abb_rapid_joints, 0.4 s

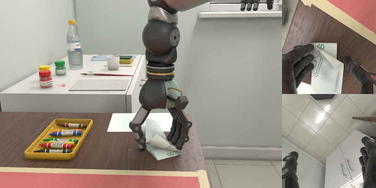R joints 132 -8 -122 69 -72 52 73, 557 51 1076, 0 0 -100, 0 100 0, 126, tips 0 -75 145, 23 74 147, 0 74 147, -23 74 147. L joints 106 75 -127 69 -72 10 -25, 443 663 790, 0 2 -100, 33 94 2, 62, tips 0 40 145, 23 -39 147, 0 -39 146, -23 -39 146. Torso joints 655. Camera 13 1084 1088, 73 -62 -29, -65 -76 -1
T_ROB_R: MoveAbsJ [132.5,-7.6,-121.5,69.2,-71.5,52.1,73.3], vmax, fine, tool0;
T_ROB_R: g_MoveTo 126.1;
T_ROB_R: Set_thumb [0.0,-75.3,145.1];
T_ROB_R: Set_index [23.0,73.6,146.7];
T_ROB_R: Set_middle [0.0,73.6,146.7];
T_ROB_R: Set_ring [-23.0,73.6,146.7];
T_ROB_L: MoveAbsJ [106.5,75.5,-127.0,69.3,-71.5,9.7,-25.3], vmax, fine, tool0;
T_ROB_L: g_MoveTo 62.1;
T_ROB_L: Set_thumb [0.0,40.5,145.2];
T_ROB_L: Set_index [23.0,-39.1,146.6];
T_ROB_L: Set_middle [0.0,-39.3,146.5];
T_ROB_L: Set_ring [-23.0,-39.3,146.4];
Set_torso [655.5];

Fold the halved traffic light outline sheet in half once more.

T_ROB_L: MoveAbsJ [105.5,75.1,-127.2,68.5,-70.4,10.2,-25.4], vmax, fine, tool0;
T_ROB_L: g_MoveTo 62.7;
T_ROB_L: Set_thumb [0.0,41.0,145.3];
T_ROB_L: Set_index [23.0,-39.7,146.6];
T_ROB_L: Set_middle [0.0,-39.9,146.5];
T_ROB_L: Set_ring [-23.0,-39.6,146.4];
